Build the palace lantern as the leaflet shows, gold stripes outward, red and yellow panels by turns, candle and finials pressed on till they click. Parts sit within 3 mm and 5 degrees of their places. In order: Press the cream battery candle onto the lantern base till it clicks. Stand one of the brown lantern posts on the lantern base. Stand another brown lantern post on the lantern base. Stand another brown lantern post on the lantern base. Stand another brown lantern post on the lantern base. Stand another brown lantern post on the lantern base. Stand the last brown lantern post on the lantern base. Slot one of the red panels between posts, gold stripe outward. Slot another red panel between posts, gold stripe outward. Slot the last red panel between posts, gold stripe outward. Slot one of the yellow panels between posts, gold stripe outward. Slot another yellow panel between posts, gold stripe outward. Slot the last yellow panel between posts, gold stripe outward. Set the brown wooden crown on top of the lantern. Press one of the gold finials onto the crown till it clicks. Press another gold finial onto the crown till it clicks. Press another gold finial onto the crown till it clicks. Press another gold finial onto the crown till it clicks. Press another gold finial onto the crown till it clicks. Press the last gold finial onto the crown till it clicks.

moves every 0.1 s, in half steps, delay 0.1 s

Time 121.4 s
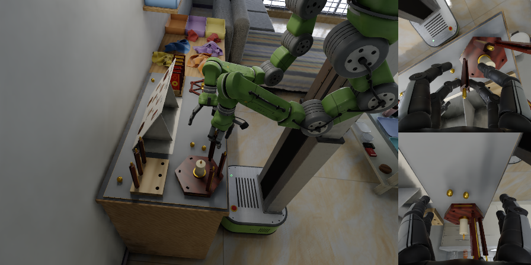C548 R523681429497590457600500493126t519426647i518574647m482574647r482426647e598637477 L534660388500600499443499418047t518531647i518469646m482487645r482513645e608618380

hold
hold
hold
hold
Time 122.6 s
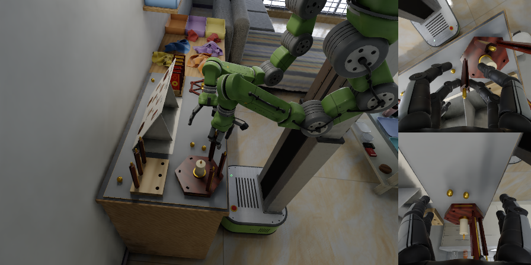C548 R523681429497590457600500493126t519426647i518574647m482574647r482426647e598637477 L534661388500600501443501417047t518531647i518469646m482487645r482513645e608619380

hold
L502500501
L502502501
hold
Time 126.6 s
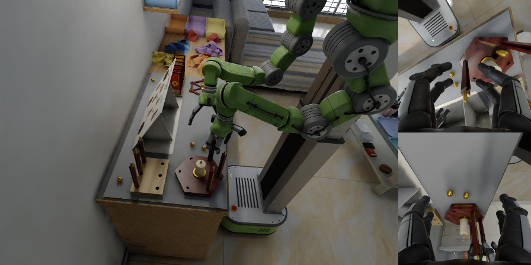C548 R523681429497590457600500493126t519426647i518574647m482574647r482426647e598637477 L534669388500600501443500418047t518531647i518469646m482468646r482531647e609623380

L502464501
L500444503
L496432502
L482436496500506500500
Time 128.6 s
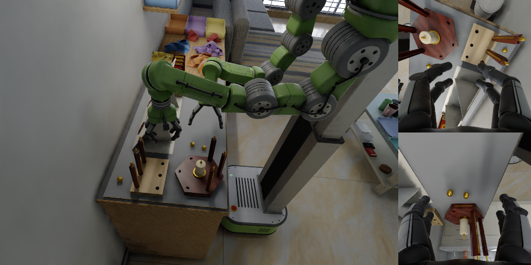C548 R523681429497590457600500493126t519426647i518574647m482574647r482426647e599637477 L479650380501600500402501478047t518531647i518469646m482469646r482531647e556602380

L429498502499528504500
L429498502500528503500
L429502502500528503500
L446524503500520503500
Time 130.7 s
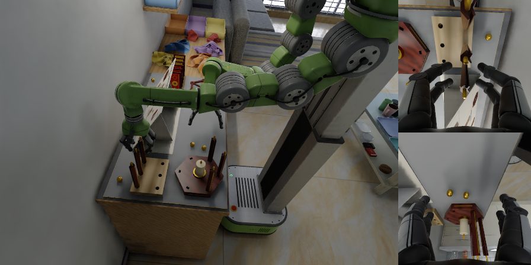C548 R523681429497590457600500493126t519426647i518574647m482574647r482426647e599637477 L457669381500600500400500507047t518531647i518469646m482469646r482531647e534598380

Lm500508500r500492500
Lm500512500r500487499
Lm500518495r500482495
Lm500518494r500482494
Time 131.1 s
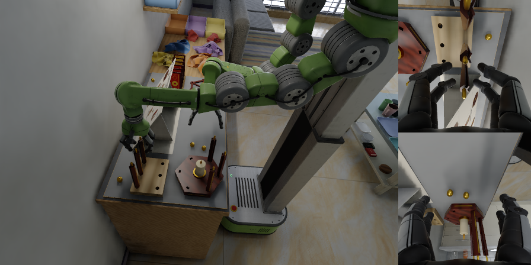C548 R523681429497590457600500493126t519426647i518574647m482574647r482426647e599637477 L457669381500600500400500507047t518531647i518469646m482477646r482523646e534597380

Lm500518493r500483493
Lm500517492r500483492
hold
Lm500516492
Lr500484492
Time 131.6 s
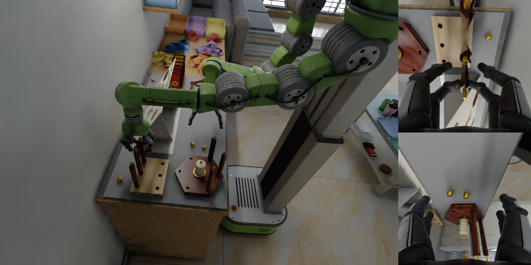C548 R523681429497590457600500493126t519426647i518574647m482574647r482426647e599637477 L457669381500600500400500507047t518531647i518469646m482487642r482513643e534597380

hold
hold
L503482502
L505464504
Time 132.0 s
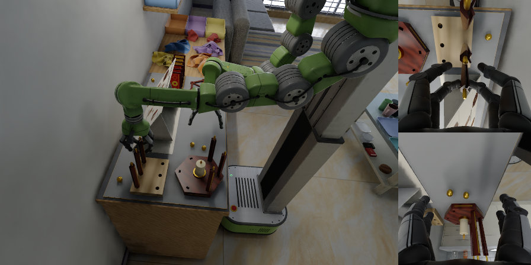C548 R523681429497590457600500493126t519426647i518574647m482574647r482426647e599637477 L457669381500600500400500507047t518531647i518469646m482487642r482513642e534597380

L503444502
L508436499498498499500
L529446495498492499500
L556468491501488498500
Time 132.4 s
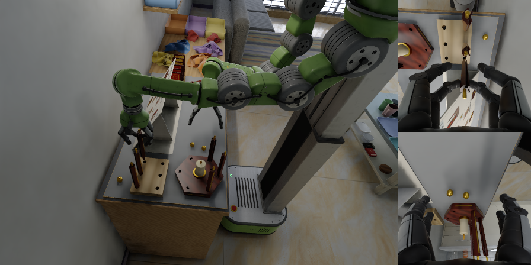C548 R523681429497590457600500493126t519426647i518574647m482574647r482426647e599637477 L458657381499600499400499506047t518531647i518469646m482487642r482513642e535595381

L572486486501484498500
L578496485500482497500
L578500488500480497500
L573500492500478497500
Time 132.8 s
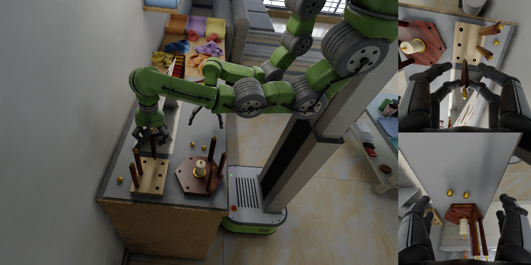C548 R523681429497590457600500493126t519426647i518574647m482574647r482426647e599637477 L472655378499600500400499494047t518531647i518469646m482487642r482513642e548601380

L558502498500474497500
L542504505500468497500
L531506509500464497500
L528506510500462497500
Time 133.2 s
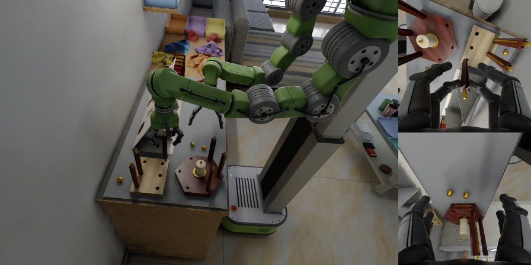C548 R523681429497590457600500493126t519426647i518574647m482574647r482426647e599637477 L483655378499600499404499473047t518531647i518469646m482487642r482513642e559607379

L524502509501462498500
L523500510501462498500
L523498510500462500500
L523498510498462499500
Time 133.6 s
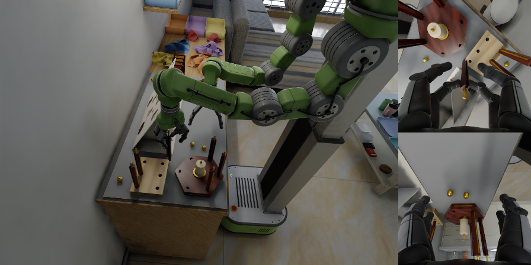C548 R523681429497590457600500493126t519426647i518574647m482574647r482426647e599637477 L488656380500600500415500447047t518531647i518469646m482487642r482513642e563610380

L523500510500462500500
L523500510500464500500
L523500510501464498500
L521500512501462498500
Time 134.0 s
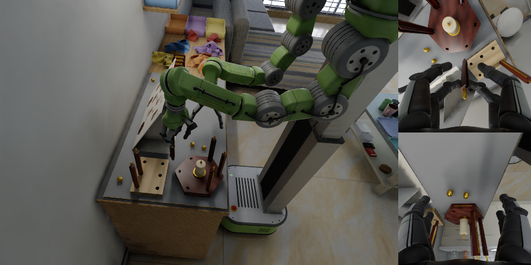C548 R523681429497590457600500493126t519426647i518574647m482574647r482426647e599637477 L492656382500600500433500426047t518531647i518469646m482487642r482513642e567612381

L521500512500462500500
L523500513500464500500
L524500511500464500500
L524502511500462500500
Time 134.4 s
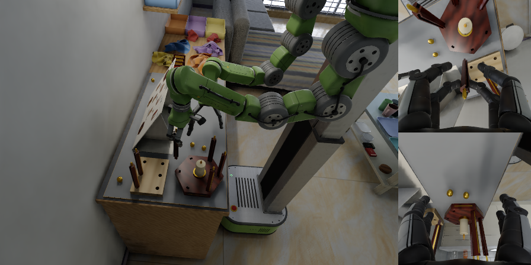C548 R523681429497590457600500493126t519426647i518574647m482574647r482426647e599637477 L496656385500600500456500410047t518531647i518469646m482487642r482513642e570615382

Re498502499 L524502511498462499500e518502504
L526504516500464497500e520500503
L526506516501464498500e520504503
L526506516500462500500e523508503
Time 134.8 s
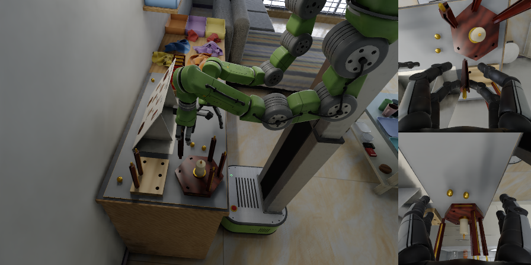C548 R523681429497590457600500493126t519426647i518574647m482574647r482426647e599638477 L501657388501600500483500402047t518531647i518469646m482487642r482513642e574616382

Re498502499 L528506517500462500500e523504503
L528506517500464500500e523506503
L529508515500464500500e522510502
L529506515500462500500e522508502
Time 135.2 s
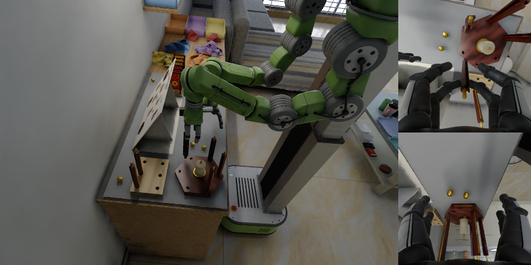C548 R523681429497590457600500493126t519426647i518574647m482574647r482426647e598638477 L507659391500600500511500401047t518531647i518469646m482487642r482513642e580618383

L527506514500462500500e523504500
L526506513500464500500
L521506509501472498500
L512504507501480498500
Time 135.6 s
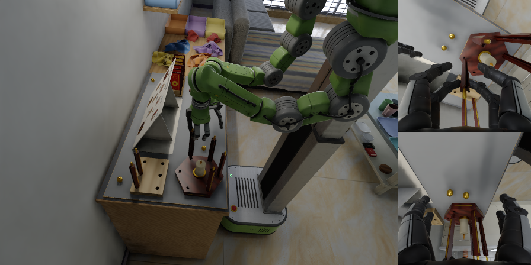C548 R523681429497590457600500493126t519426647i518574647m482574647r482426647e598638477 L512660394500600500537500407047t518531647i518469646m482487642r482513642e585619383

L506502505500488500500
L503500502500496500500
hold
hold
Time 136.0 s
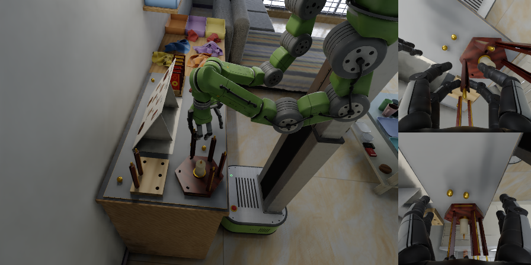C548 R523681429497590457600500493126t519426647i518574647m482574647r482426647e598638477 L513661394501600500544500410047t518531647i518469646m482487642r482513642e586620383

hold
L500500500499500502500
L497502500
L498502503499500502500
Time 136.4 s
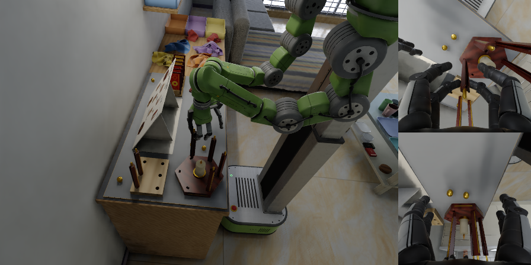C548 R523681429497590457600500493126t519426647i518574647m482574647r482426647e598638477 L512661394500600500544500410047t518531647i518469646m482487642r482513642e586620383

hold
L500500500
L501502498
L503502500
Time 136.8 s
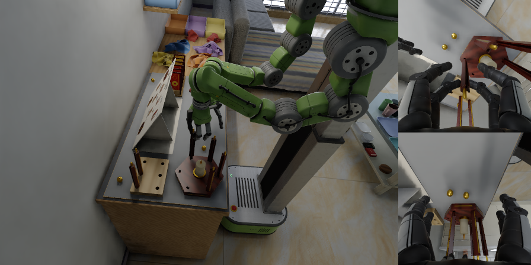C548 R523681429497590457600500493126t519426647i518574647m482574647r482426647e598638477 L512662394500600499544499410047t518531647i518469646m482487642r482513642e585621383

L503502500
L503502500
L503502500
hold
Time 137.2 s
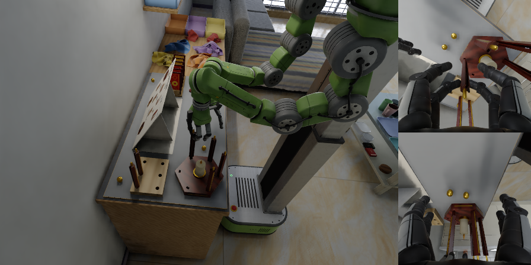C548 R523681429497590457600500493126t519426647i518574647m482574647r482426647e598638477 L512662394500600499544499410047t518531647i518469646m482487642r482513642e586621383

L503502500
L502502501
L502504501
L502504501
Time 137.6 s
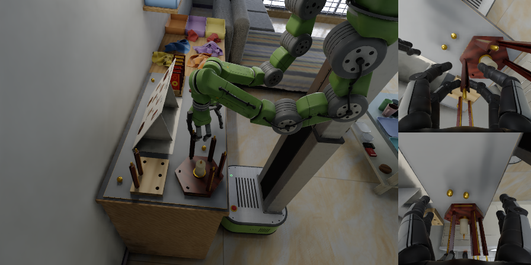C548 R523681429497590457600500493126t519426647i518574647m482574647r482426647e598638477 L512663394500600499544499410047t518531647i518469646m482487642r482513642e586622383

L503504500
L503506500
L503508500
L500508500
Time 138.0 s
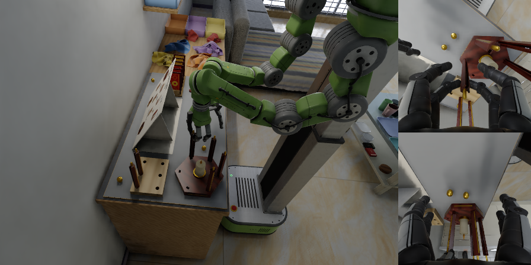C548 R523681429497590457600500493126t519426647i518574647m482574647r482426647e598638477 L512664395500600499544499410047t518531647i518469646m482487642r482513642e586622383

L500504500
L503504500
L503504500
L503506500
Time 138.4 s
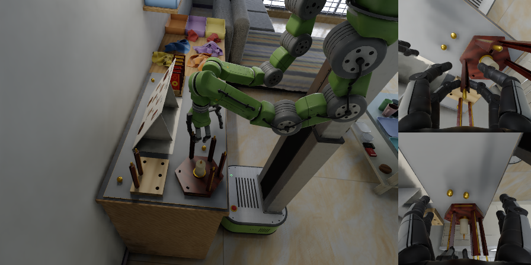C548 R523681429497590457600500493126t519426647i518574647m482574647r482426647e598638477 L512665394500600499544499410047t518531647i518469646m482487642r482513642e586623383

L501504498
L501504498
L501504498
L503506500
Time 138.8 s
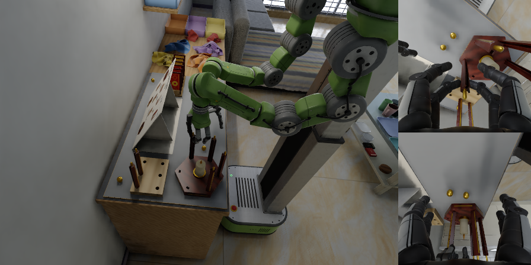C548 R523681429497590457600500493126t519426647i518574647m482574647r482426647e598638477 L512666394500600499544499410047t518531647i518469646m482487642r482513642e586624383

L503508500
L503508500
L503506500
L503506500
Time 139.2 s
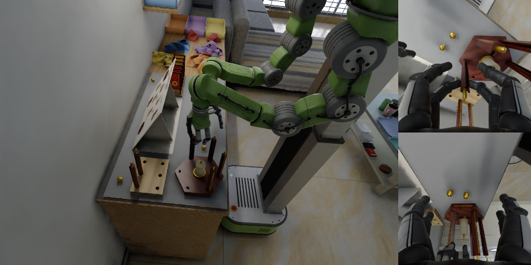C548 R523681429497590457600500493126t519426647i518574647m482574647r482426647e598638477 L512668394500600499544499410047t518531647i518469646m482487642r482513642e586624383

hold
L503504500
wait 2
Lm500491499r500509499
Lm500492498r500508498
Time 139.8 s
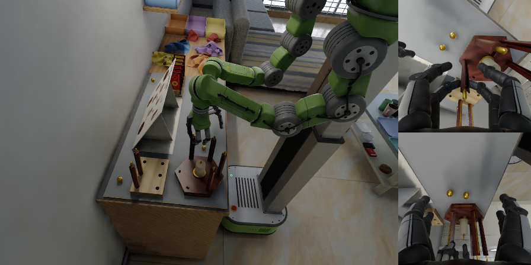C548 R523681430497590457600500493126t519426647i518574647m482574647r482426647e598638477 L512668394500600499544500410047t518531647i518469646m482487642r482513642e586625383

Lm500492498r500508498
Lm500489500r500511500
Lm500486504r500514504
Lm500492504r500508504
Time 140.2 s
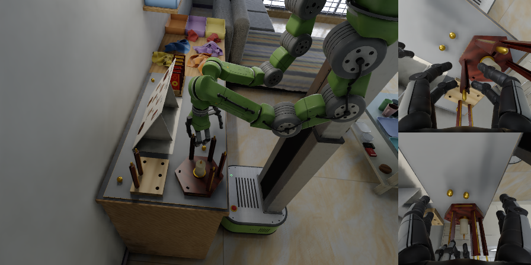C548 R523681429497590457600500493126t519426647i518574647m482574647r482426647e598638477 L512669394500600499544499410047t518531647i518469646m482476640r482524640e587625383

Lm500497503r500503503
Lm500499503r500501503
Lr500501503
Lm500499502
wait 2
L504484501
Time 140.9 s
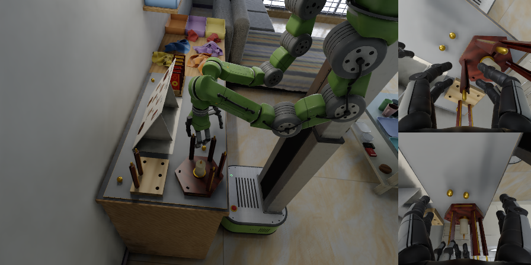C548 R523681429497590457600500493126t519426647i518574647m482574647r482426647e598638477 L512669394500600499544499410047t518531647i518469646m482469646r482531647e586625383

L506464502
L503444502
Re500502500 L502432501e492454501
Re500504500 L491432495500494500500e486444502
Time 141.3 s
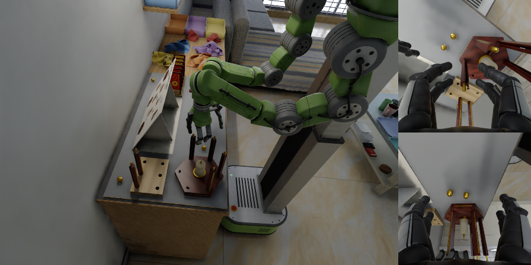C548 R523681429497590457600500493126t519426647i518574647m482574647r482426647e598638477 L512662394500600499544500410047t518531647i518469646m482469646r482531647e586622383

Re498504499 L479442488500486500500e474446500
Re498504499 L458464482500476500500e459462500
Re498504499 L445484476500468500500e447474499
L438494471500464500500e443486495
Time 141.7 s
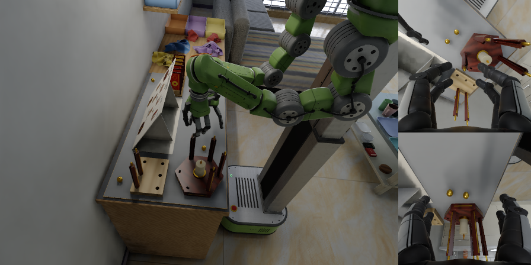C548 R524681429497590457600500493126t519426647i518574647m482574647r482426647e598639477 L507650392500600499552500415047t518531647i518469646m482469646r482531647e581611383

L440494470502464501500e443492495
L442492470502464501500
L444488471502464501500
L440488473500464503500
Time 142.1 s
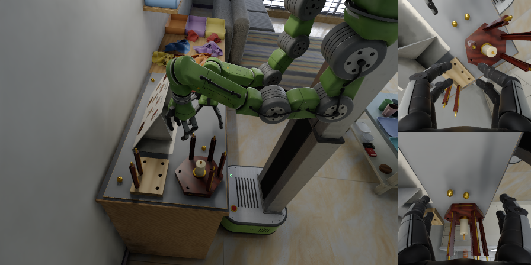C548 R523681429497590457600500493126t519426647i518574647m482574647r482426647e598640477 L494649386501600500573500431047t518531647i518469646m482469646r482531647e568608382

L434490473500462503500
L429498477499464502500
L428506478499464502500
L427510483500464503500
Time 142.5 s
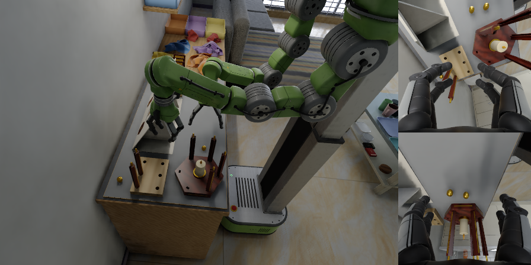C548 R523681429497590457600500493126t519426647i518574647m482574647r482426647e598640477 L480648380501600501589499454047t518531647i518469646m482469646r482531647e554606380

L428508484500464503500
L430506485499464504500
L434510483499464504500
L452526487500472503500
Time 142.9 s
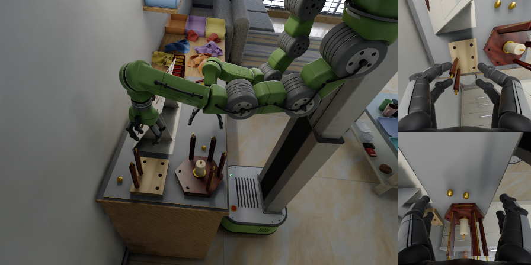C548 R523681429497590457600500493126t519426647i518574647m482574647r482426647e598640477 L464650376501600501598499479047t518531647i518469646m482469646r482531647e540602378

L471546492500482503500
L488564498
L498568503
L502560504
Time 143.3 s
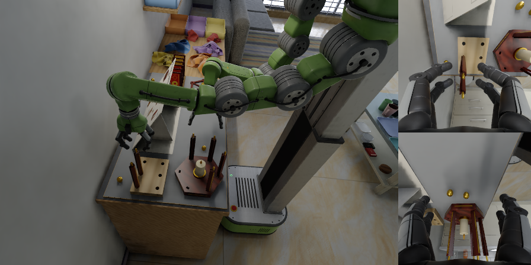C548 R523681429497590457600500493126t519426647i518574647m482574647r482426647e598640477 L456659374501600501600499493047t518531647i518469646m482469646r482531647e533600377

L505544504
L503524502
hold
hold
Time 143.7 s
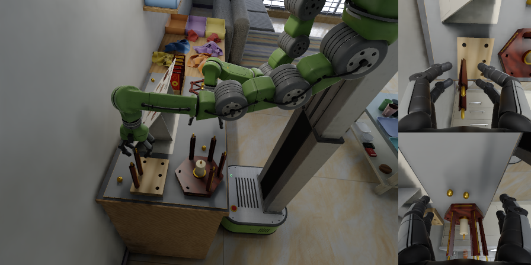C548 R523681429497590457600500493126t519426647i518574647m482574647r482426647e598640477 L456669374501600501600500493047t518531647i518469646m482469646r482531647e534603378

hold
L503498502
L502498504
L502498504
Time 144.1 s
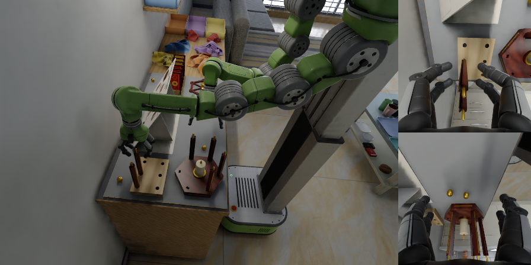C548 R523681429497590457600500493126t519426647i518574647m482574647r482426647e598640477 L456669375500600501600500493047t518531647i518469646m482469646r482531647e534603378

hold
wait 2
Lm500510501r500490501
Lm500518495r500482495
Lm500518495r500482495
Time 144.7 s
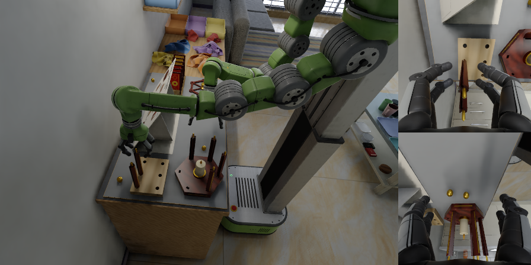C548 R523681429497590457600500493126t519426647i518574647m482574647r482426647e598640477 L456669375500600501600500493047t518531647i518469646m482470647r482530647e534603378

Lm500518494r500482494
Lm500517492r500483492
Lm500517492r500483492
hold
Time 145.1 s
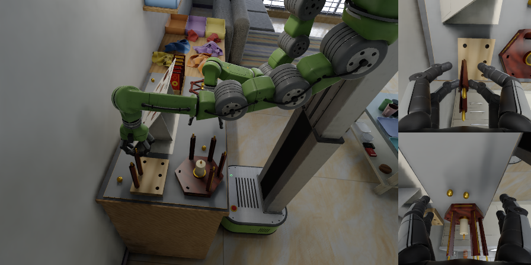C548 R523681429497590457600500493126t519426647i518574647m482574647r482426647e598640477 L456669375500600501600500493047t518531647i518469646m482487643r482513643e534603378

hold
hold
L502484501
L502468501
L502450501
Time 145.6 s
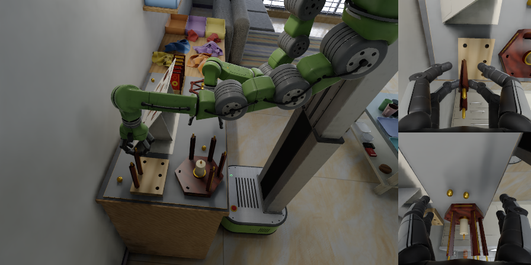C548 R523681429497590457600500493126t519426647i518574647m482574647r482426647e598640477 L456667375500600501600500493047t518531647i518469646m482487642r482513642e534603378

L506444499500506500500
L517458495500518500500
L527484491500528500500
L532498489498532499500
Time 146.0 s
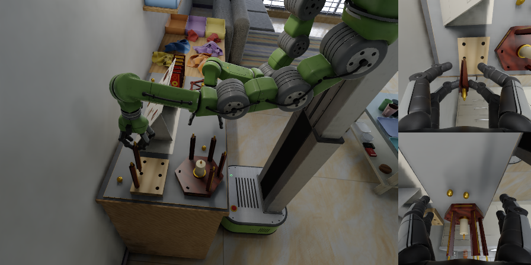C548 R523681429497590457600500493126t519426647i518574647m482574647r482426647e598640477 L457658374499600501599501484047t518531647i518469646m482487642r482513642e535602378

L533498488498534499500
L530496488500534500500
L530496488500534500500
L530494488498532499500
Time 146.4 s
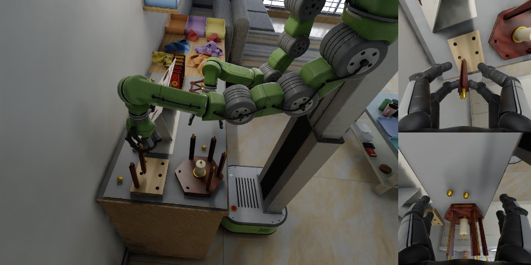C548 R523681429497590457600500493126t519426647i518574647m482574647r482426647e598640477 L463658372499600501592501460047t518531647i518469646m482487642r482513642e541606377

L531494486500532497500
L531494486500534497500
L532496489500534500500
L529496490500534500500
